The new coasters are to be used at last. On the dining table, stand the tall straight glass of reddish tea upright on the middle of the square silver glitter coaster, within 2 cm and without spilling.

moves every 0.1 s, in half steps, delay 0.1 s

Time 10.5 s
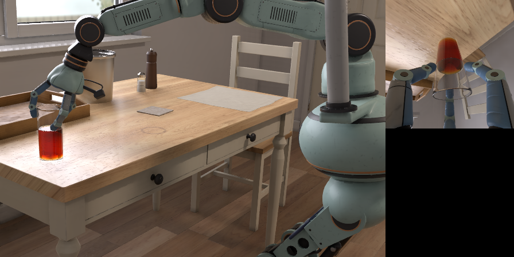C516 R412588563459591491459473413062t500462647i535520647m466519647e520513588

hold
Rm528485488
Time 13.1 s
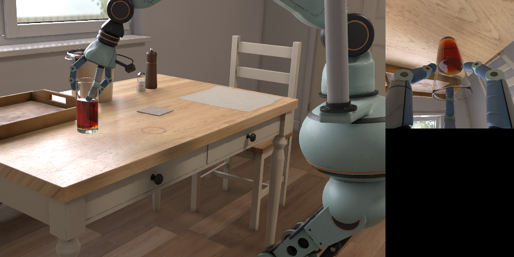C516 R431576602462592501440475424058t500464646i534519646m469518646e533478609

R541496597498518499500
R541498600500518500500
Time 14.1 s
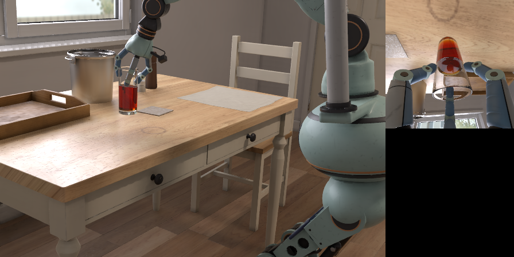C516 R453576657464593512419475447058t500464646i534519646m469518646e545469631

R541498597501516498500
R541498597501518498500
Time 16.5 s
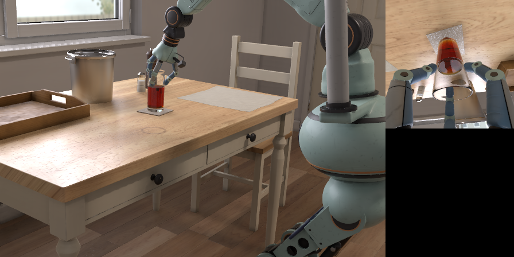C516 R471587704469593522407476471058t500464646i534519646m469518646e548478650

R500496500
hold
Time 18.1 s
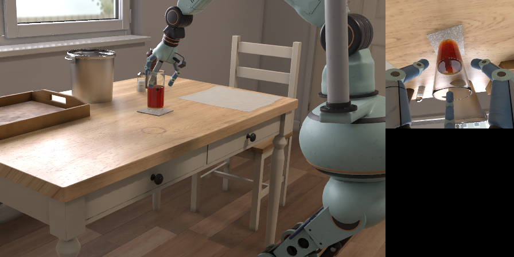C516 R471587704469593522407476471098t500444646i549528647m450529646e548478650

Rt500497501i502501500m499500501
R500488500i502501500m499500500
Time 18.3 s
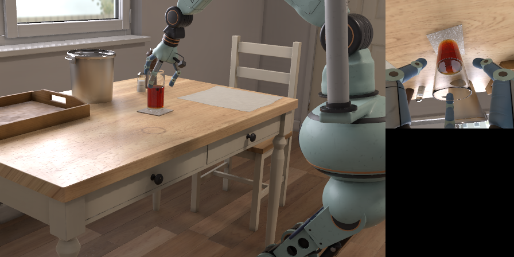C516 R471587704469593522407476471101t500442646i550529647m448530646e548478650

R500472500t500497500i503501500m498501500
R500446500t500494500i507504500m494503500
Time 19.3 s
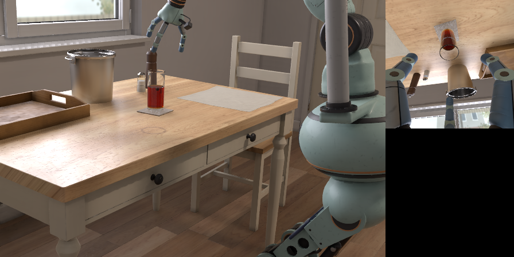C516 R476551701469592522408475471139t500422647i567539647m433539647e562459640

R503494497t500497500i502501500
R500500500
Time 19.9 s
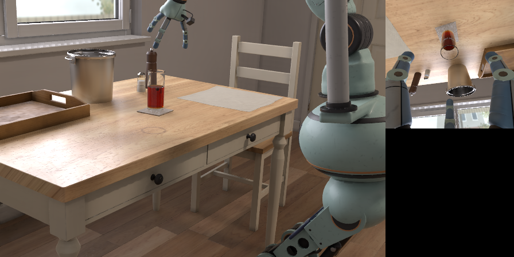C516 R477549700469593522407476471142t500418647i571541646m429541647e562459640

hold
hold
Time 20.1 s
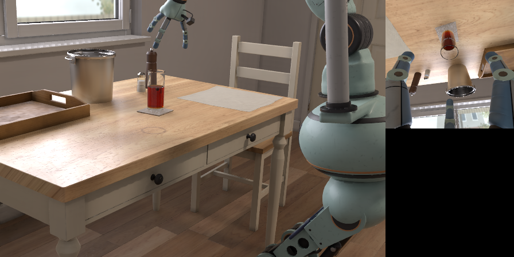C516 R477549700469593522407476471142t500418647i571541646m429541647e562459640

hold
hold
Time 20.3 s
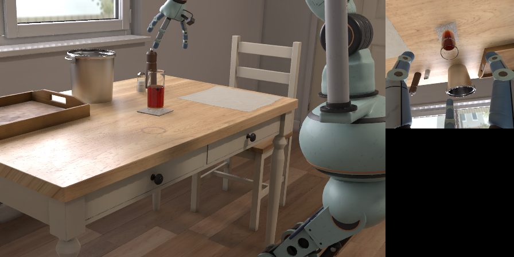C516 R477549700469593522407476471142t500418647i571541646m429541647e562459640

hold
hold
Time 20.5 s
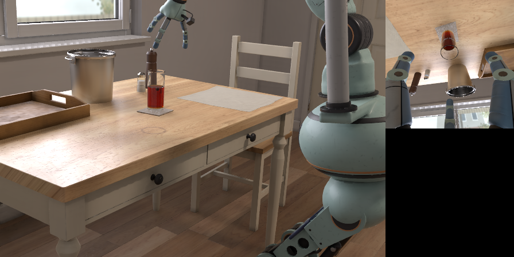C516 R477549700469593522407476471142t500418647i571541646m429541647e562459640

hold
hold
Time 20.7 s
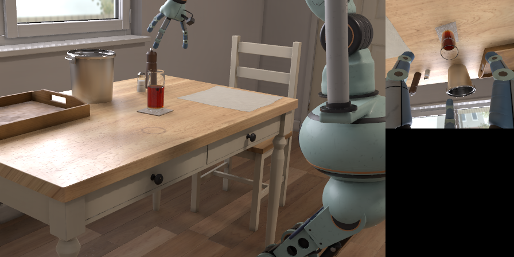C516 R477549700469593522407476471142t500418647i571541646m429541647e562459640

hold
hold
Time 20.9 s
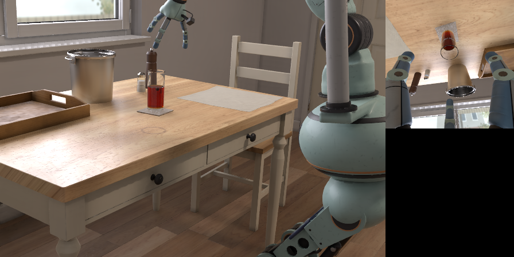C516 R477549700469593522407476471142t500418647i571541646m429541647e562459640

done
